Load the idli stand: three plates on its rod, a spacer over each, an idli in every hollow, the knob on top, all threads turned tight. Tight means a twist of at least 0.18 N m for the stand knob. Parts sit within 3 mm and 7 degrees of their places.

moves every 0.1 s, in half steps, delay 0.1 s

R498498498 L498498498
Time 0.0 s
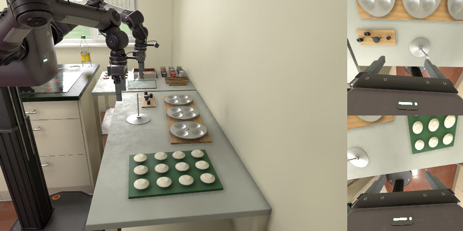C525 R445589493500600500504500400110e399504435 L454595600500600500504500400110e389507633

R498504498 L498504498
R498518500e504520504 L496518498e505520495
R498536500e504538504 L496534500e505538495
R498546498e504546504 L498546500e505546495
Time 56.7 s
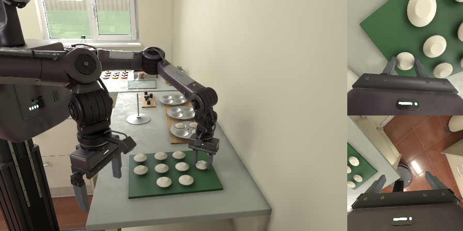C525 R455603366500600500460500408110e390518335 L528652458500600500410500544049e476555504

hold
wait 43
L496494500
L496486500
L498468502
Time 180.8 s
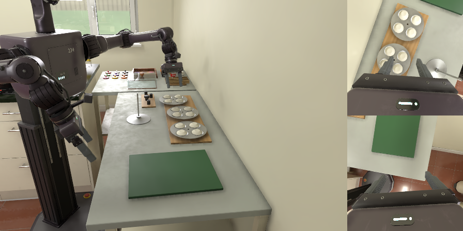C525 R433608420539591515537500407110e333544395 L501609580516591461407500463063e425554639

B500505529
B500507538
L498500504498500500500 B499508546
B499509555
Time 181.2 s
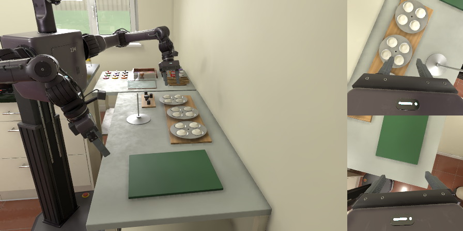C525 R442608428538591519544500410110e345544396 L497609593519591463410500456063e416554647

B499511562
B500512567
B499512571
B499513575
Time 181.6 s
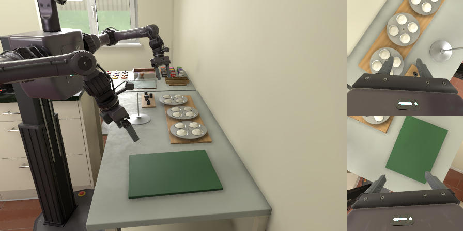C525 R460608451534591525560500420110e370544401 L484609623525591466420500440063e394554661

B499514578
B499514580
B499513580
B499513578
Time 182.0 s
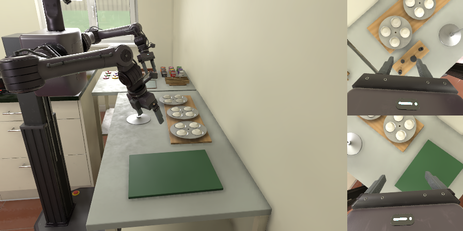C525 R477608484527591532577500436110e401544414 L459609657532591473436500423063e363554672

B499513575
B499513571
B499511567
B500510561
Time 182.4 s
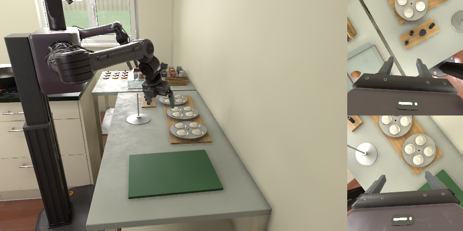C525 R485608519519591538590500456110e427544433 L428609683538591481456500410063e331554676

B500509553
B500508545
B499506537
B500505528
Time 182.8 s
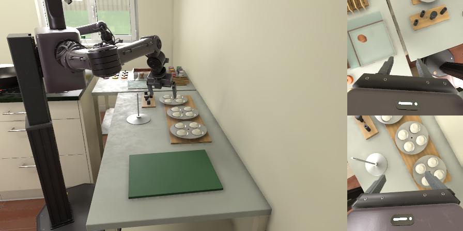C525 R486608545512591540596500472110e443544451 L402609697541591488471500404063e308554674

L500496496 B500503518
hold
hold
hold
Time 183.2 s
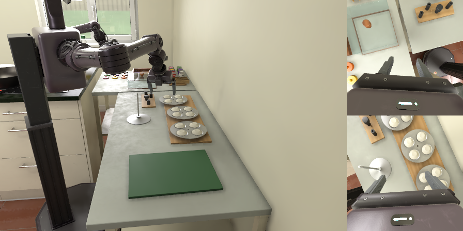C525 R485608554510591541597500477110e448544458 L392609702541590490477500403063e300554672

hold
hold
hold
R498500500 L502500498
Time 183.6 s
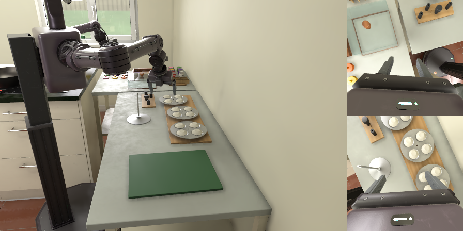C525 R486608553510591541597500477110e448544457 L393609701541591490477500403063e300554672

R500502502 L509502493500502500500
R503506510498498500500 L524508483502504502500
R507512521496496500497 L541514475502506504505
R510518537496492500500 L563520467503508506500
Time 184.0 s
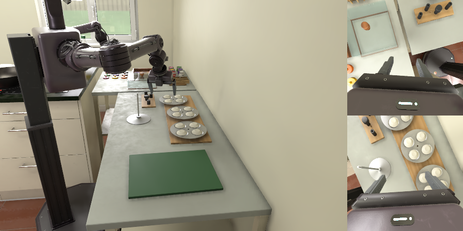C525 R486609555510591540597500478110e449543459 L396610700541591490476500403063e302553673

R516526549496490500500 L578526459503510506508
R519530558494490501500 L585530454503512506500
R518532566492488499494 L587530452503514506503
R518534570492488499500 L589530451503514506500
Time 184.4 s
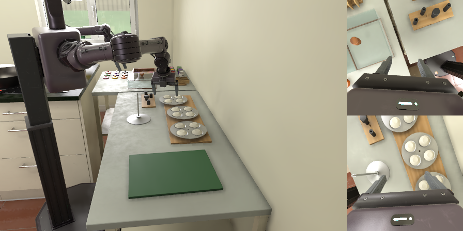C525 R489614565506593537599500484107e458537471 L412615691535593489468501405071e316549679

R518534570494488499497e538482598 L589530451503512506503e604482512
R520534570494488499500 L589530449505512505500
R520534568492488499500 L589528449505512505503
R518536568492488501500 L587530452503512506500
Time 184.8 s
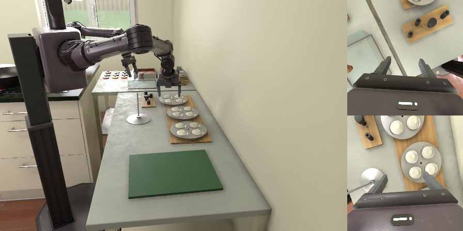C525 R494622581503595531600499494099e466533492 L432623681530595488459501409077e338546682

R520536570494488501495 L589530453503514506503
R520534570494486499500 L589530451505514505500
R520534570492486499500 L589530449505512505503e618506456
R520534568492488499500 L587528452505512505500e616506444
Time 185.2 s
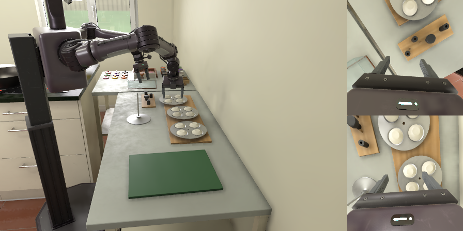C525 R499631597500597526600499504094e470536514 L452630671523596487450501413083e363547677

R520534564492490499496 L587528452503512506503e618512428
R514532555494490499500 L585530454503512506500
R511534541496492500500 L578530459505512505500
R507532521 L553532468
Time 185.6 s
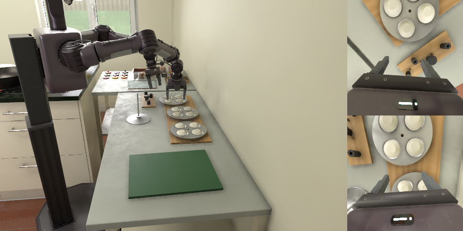C525 R503639612498598519599500513090e466543537 L472637661517598487442499418089e387549663

R501526506 L526534481502504500500
R498514500500500498500 L505526493
R496506498 L498514498
hold
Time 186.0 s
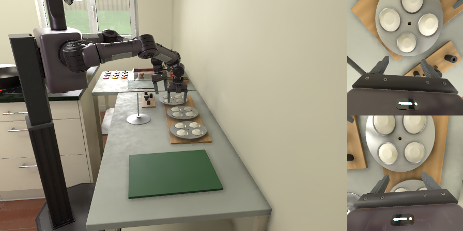C525 R505645615497598518599500515090e464548543 L480644656515598488439500421089e397554652

hold
L496498498
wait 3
R498498496
R497498494 L494498497
